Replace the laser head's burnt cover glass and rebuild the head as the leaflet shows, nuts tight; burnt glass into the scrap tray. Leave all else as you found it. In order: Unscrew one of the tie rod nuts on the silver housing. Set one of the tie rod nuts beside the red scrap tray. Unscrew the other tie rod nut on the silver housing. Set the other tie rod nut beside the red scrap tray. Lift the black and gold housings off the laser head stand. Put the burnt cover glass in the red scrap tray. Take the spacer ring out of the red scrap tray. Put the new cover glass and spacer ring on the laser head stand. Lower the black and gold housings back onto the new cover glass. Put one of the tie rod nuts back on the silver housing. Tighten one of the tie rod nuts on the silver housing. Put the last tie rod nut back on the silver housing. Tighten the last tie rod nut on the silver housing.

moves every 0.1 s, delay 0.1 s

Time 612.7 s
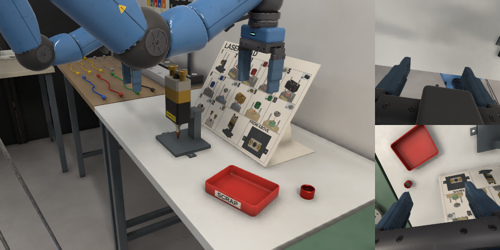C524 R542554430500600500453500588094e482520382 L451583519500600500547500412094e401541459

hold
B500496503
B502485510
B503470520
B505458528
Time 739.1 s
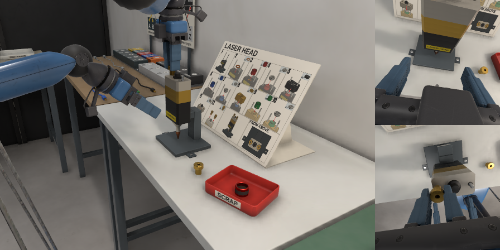C524 R489556475500600500542500409025e479498396 L475579458566564538550500413094e378541380

R500500500500559500500
R500500500500559500500
R500500500500558500500
R500500500500558500500
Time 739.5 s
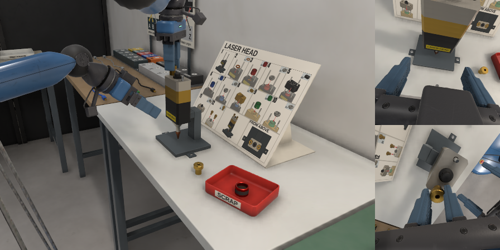C524 R489556475500600500455500411025e479498396 L475579458566564538550500413094e378541380

R500500500500558500500
R500500500500558500500
R500500500500558500500
R500500500500558500500
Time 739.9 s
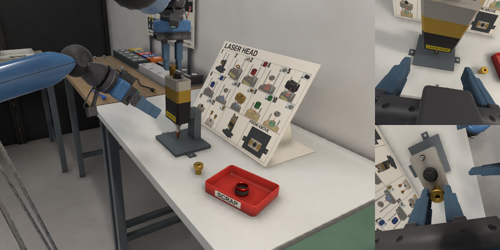C524 R489556476500600500402500479025e479498396 L475579458566564538550500413094e378541380

R500500500500559500500
R500500500500558500500
R499500500500558500500
R499500500500558500500
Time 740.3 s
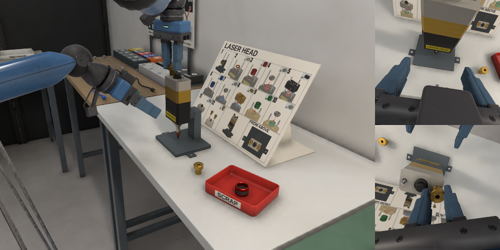C524 R490556476500600500423500564025e479498396 L475579458566564538550500413094e378541380

R499500500500558500500
R499500500500559500500
R499500500500558500500
R499500500500558500500
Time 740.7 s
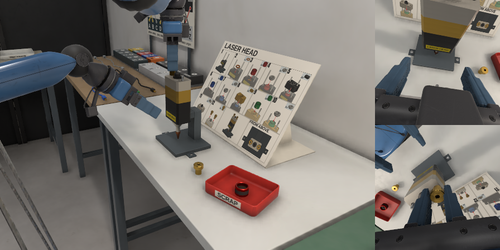C524 R490556475500600500502500600025e479498396 L475579458566564538550500413094e378541380

R499500500500558500500
R499500500500558500500
R499500500500558500500
R499500500500558500500
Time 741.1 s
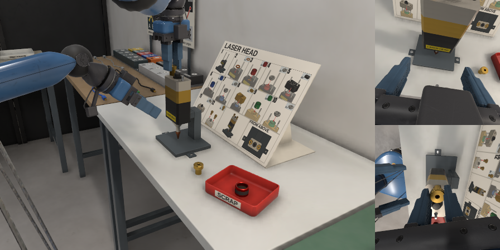C524 R490556475500600500579500561025e479499396 L475579458566564538550500413094e378541380

R500500500500549500500
R500500500500526500500
R500500500500508500500
hold
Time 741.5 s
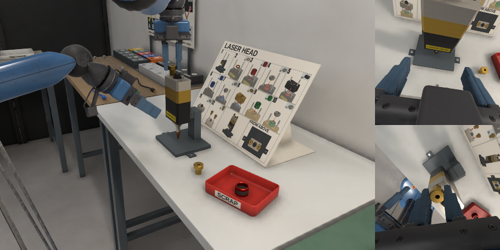C524 R490556475500600500600500509025e479498396 L475579458566564538550500413094e378541380

hold
R500500500500499500514
R500500500500499500509
hold
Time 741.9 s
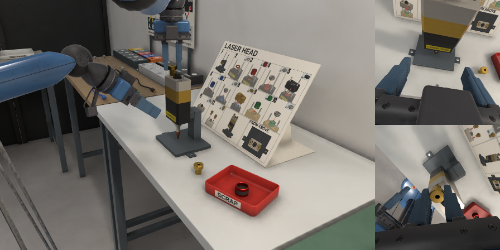C524 R490556475500600500600500509025e479498396 L475579458566564538550500413094e378541380

hold
R500499500500491500500
R500499500500468500500
R500499500500449500500
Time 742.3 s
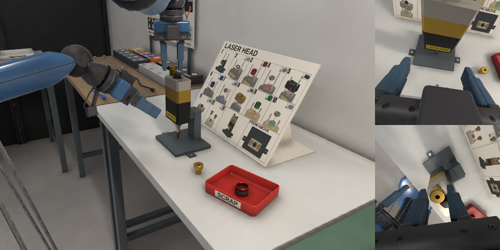C524 R490556475500600500598500521034e479498396 L475579458566564538550500413094e378541380

R500500500500443500500
R499500500500442500500
R500500500500442500500
R500499500500442500500
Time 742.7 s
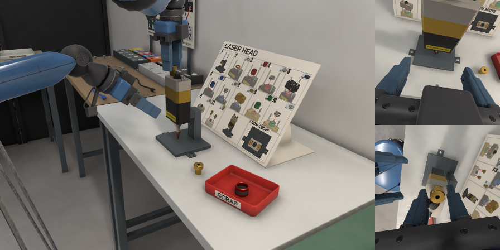C524 R490556475500600500546500589034e479499396 L475579458566564538550500413094e378541380

R500499500500442500500
R500500500500442500500
R500500499499442500500
R500500499499442500500
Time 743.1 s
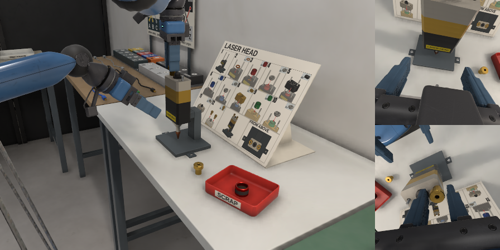C524 R490556476500600500460500591034e479499396 L475579458566564538550500413094e378541380

R500500500500442500500
R500499500500442500500
R500499500500442500500
R500500500500451500482
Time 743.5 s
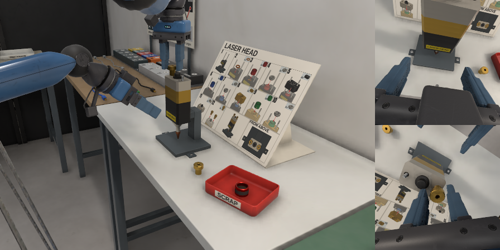C524 R490556476500600500403500526034e479498396 L475579458566564538550500413094e378541380

R500500500500473500500
hold
hold
hold
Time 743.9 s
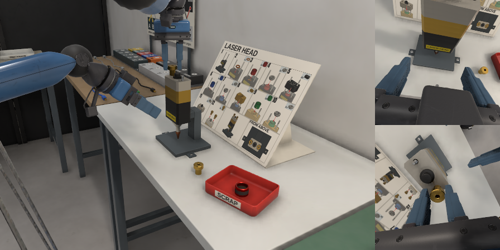C524 R489556476500600500400500491026e479498396 L475579458566564538550500413094e378541380

hold
R500500500500510500500
R500500500500532500500
R500500500500551500500
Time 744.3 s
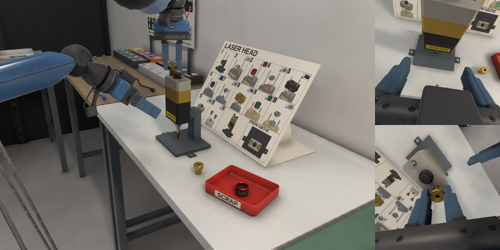C524 R490556476500600500400500504025e479498396 L475579458566564538550500413094e378541380

R500500500500557500500
R499500500500558500500
R499500500500558500500
R499500500500558500500
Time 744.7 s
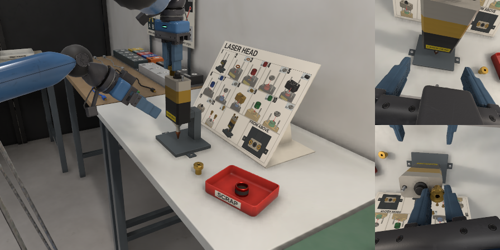C524 R490556476500600500439500579025e479498396 L475579458566564538550500413094e378541380

R499500500500558500500
R499500500500558500500
R499500500500559500500
R499500500500559500500
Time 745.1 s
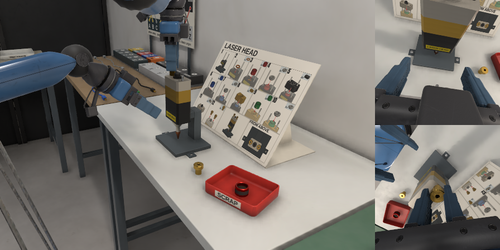C524 R490556475500600500524500597025e479498396 L475579458566564538550500413094e378541380

R499500500500558500500
R499500500500552500500
R499500500500495500500
hold
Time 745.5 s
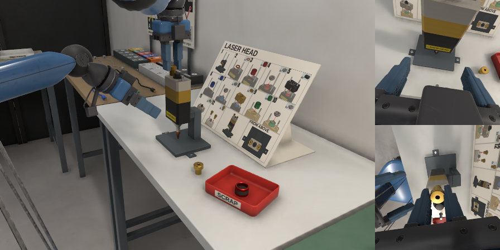C524 R490556475500600500582500558025e479498396 L475579458566564538550500413094e378541380

hold
hold
hold
R500500499500499500520
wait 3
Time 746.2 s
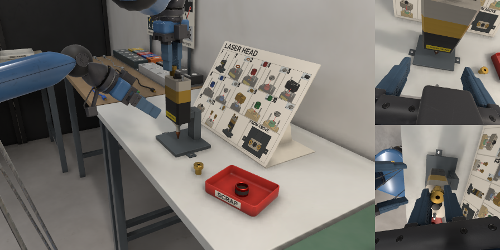C524 R490556475500600500568500573025e479498396 L475579458566564538550500413094e378541380

R500499500500500500500
hold
hold
R500494500
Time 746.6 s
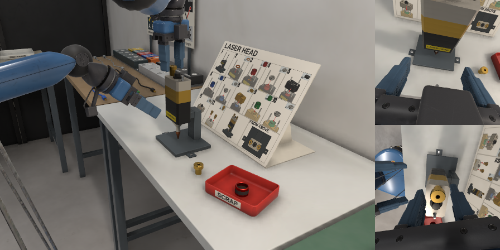C524 R490556475500600500568500573045e479498396 L475579458566564538550500413094e378541380

R500486500
R504484496500496500500
R509487490500491500500
R518493481500481500500
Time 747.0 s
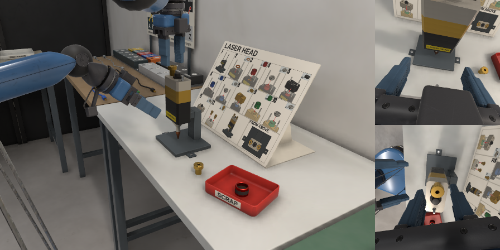C524 R490551475500600500566500575045e479499396 L475579458566564538550500413094e378541380

R527497472500471500500
R533502466499466500500
R533505464499463500500
R525516464499460500500
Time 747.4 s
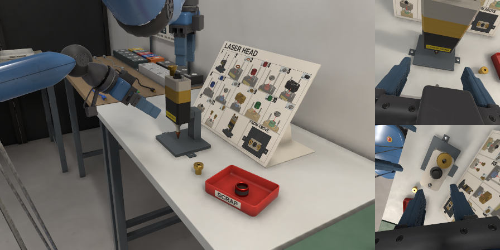C524 R501550464500600500532500595045e484510388 L475579458566564538550500413094e378541380

R514529466499459500500
R505537468499461500500
R500540471500462500500
R499542472500462500500
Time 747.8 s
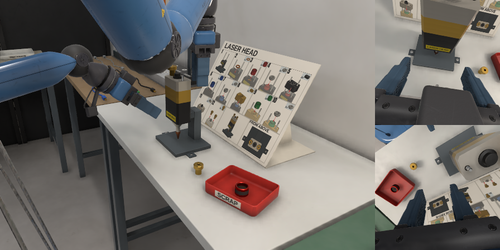C524 R509561449500600499472501596045e486523375 L475579458566564538550500413094e378541380

R499542472500463500500
R499541471500463500500
R499541471500464500500
R499542476500470500500
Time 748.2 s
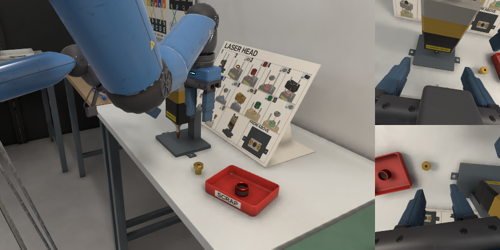C524 R508580436500600500424500565045e483533361 L475579458566564538550500413094e378541380

R499543482500477499500
R499535490500486499500
R499524497500495500500
R500512500
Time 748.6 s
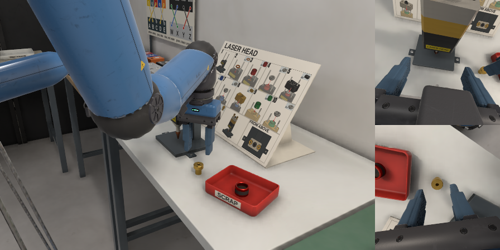C524 R508598428501600500406501534045e481538353 L475579458566564538550500413094e378541380

hold
R500500500
hold
hold
R500503501
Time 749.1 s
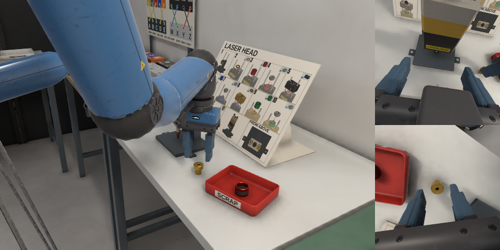C524 R508601428501600500406500533045e481538353 L475579458566564538550500413094e378541380

R501508501
R501511501
R501513501
R500512500
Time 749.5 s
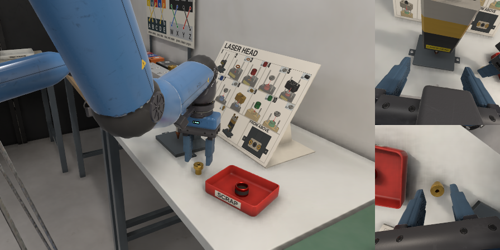C524 R508605428500600500406500533045e481537353 L475579458566564538550500413094e378541380

R500510500
R500506500
hold
hold
